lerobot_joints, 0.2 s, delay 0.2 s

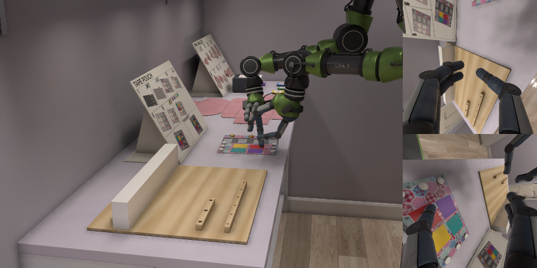R joints -19 9 72 15 -91 -80, 420 48 76, -26 77 -59, 7 62 78, 126, tips 0 -74 146, 12 74 147, -12 74 147. L joints -14 -32 119 -4 -80 28, 365 208 124, 72 18 -67, -65 -16 -74, 22, tips 0 20 145, 12 -19 147, -12 -19 147. Torso joints 777. Base. Camera -81 1583 562, 40 -87 -29, -91 -41 -3
{"right_j1.pos": -19.4, "right_j2.pos": 8.7, "right_j3.pos": 72.4, "right_j4.pos": 14.8, "right_j5.pos": -90.7, "right_j6.pos": -79.8, "right_grip.pos": 100, "right_thumb_x.pos": 0.0, "right_thumb_y.pos": -74.1, "right_thumb_z.pos": 145.7, "right_index_x.pos": 11.5, "right_index_y.pos": 73.6, "right_index_z.pos": 146.9, "right_middle_x.pos": -11.5, "right_middle_y.pos": 73.6, "right_middle_z.pos": 146.8, "left_j1.pos": -13.7, "left_j2.pos": -31.7, "left_j3.pos": 119.1, "left_j4.pos": -3.6, "left_j5.pos": -80.4, "left_j6.pos": 27.8, "left_grip.pos": 17, "left_thumb_x.pos": 0.0, "left_thumb_y.pos": 20.1, "left_thumb_z.pos": 145.3, "left_index_x.pos": 11.5, "left_index_y.pos": -18.8, "left_index_z.pos": 146.7, "left_middle_x.pos": -11.5, "left_middle_y.pos": -19.0, "left_middle_z.pos": 146.6, "t1.pos": 776.8, "forward.pos": 0.0, "left.pos": 0.0, "turn_left.pos": 0.0}

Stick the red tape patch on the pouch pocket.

{"right_j1.pos": -19.3, "right_j2.pos": 8.9, "right_j3.pos": 73.8, "right_j4.pos": 14.8, "right_j5.pos": -92.3, "right_j6.pos": -79.4, "right_grip.pos": 100, "right_thumb_x.pos": 0.0, "right_thumb_y.pos": -75.8, "right_thumb_z.pos": 145.0, "right_index_x.pos": 11.5, "right_index_y.pos": 73.3, "right_index_z.pos": 146.2, "right_middle_x.pos": -11.5, "right_middle_y.pos": 73.0, "right_middle_z.pos": 146.3, "left_j1.pos": -13.7, "left_j2.pos": -31.7, "left_j3.pos": 119.1, "left_j4.pos": -3.6, "left_j5.pos": -80.4, "left_j6.pos": 27.8, "left_grip.pos": 17, "left_thumb_x.pos": 0.0, "left_thumb_y.pos": 19.6, "left_thumb_z.pos": 145.2, "left_index_x.pos": 11.5, "left_index_y.pos": -18.3, "left_index_z.pos": 146.1, "left_middle_x.pos": -11.5, "left_middle_y.pos": -18.3, "left_middle_z.pos": 146.6, "t1.pos": 776.6, "forward.pos": 0.0, "left.pos": -0.1, "turn_left.pos": 0.0}
